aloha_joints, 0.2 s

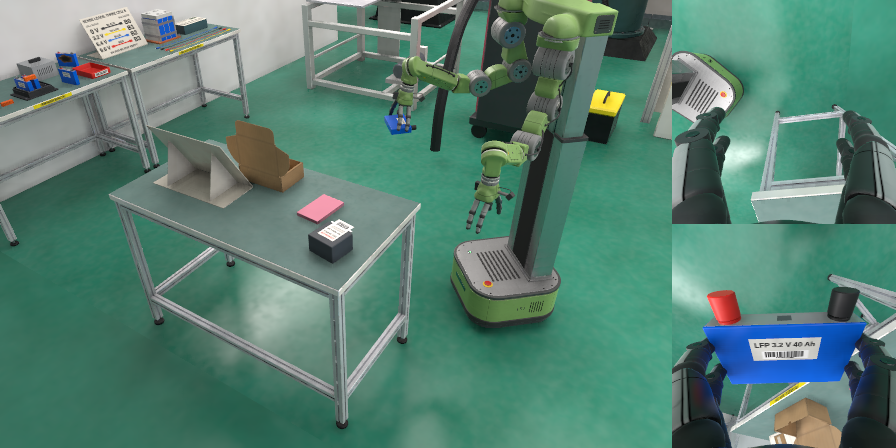R joints 3 -22 80 55 46 -126 -48, 531 -221 183, 22 0 -98, 0 100 0, 126, tips 19 -78 143, 18 81 142, -18 80 143, -18 -77 144. L joints 43 -1 41 74 62 -151 -121, 392 487 117, 0 0 -100, 76 64 0, 126, tips 18 74 147, 18 -74 147, -18 -74 146, -18 74 146. Torso joints 768. Base. Camera 1089 1917 1182, -10 -81 -58, -99 14 -3
[0.754, -0.020, 0.707, 1.299, 1.088, -2.630, -2.107, 1.00, 0.018, 0.074, 0.147, 0.018, -0.074, 0.147, -0.018, -0.074, 0.146, -0.018, 0.074, 0.146, 0.058, -0.376, 1.393, 0.969, 0.796, -2.205, -0.844, 1.00, 0.019, -0.078, 0.143, 0.018, 0.081, 0.142, -0.018, 0.080, 0.143, -0.018, -0.077, 0.144, 0.768, 0.000, 0.000, 0.000]

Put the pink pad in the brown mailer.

[0.756, -0.018, 0.704, 1.299, 1.087, -2.628, -2.110, 1.00, 0.018, 0.074, 0.147, 0.018, -0.074, 0.146, -0.018, -0.074, 0.146, -0.018, 0.074, 0.146, 0.056, -0.378, 1.401, 0.969, 0.799, -2.211, -0.838, 1.00, 0.019, -0.044, 0.150, 0.018, 0.020, 0.149, -0.018, 0.015, 0.147, -0.018, -0.013, 0.148, 0.768, -0.002, -0.005, 0.000]
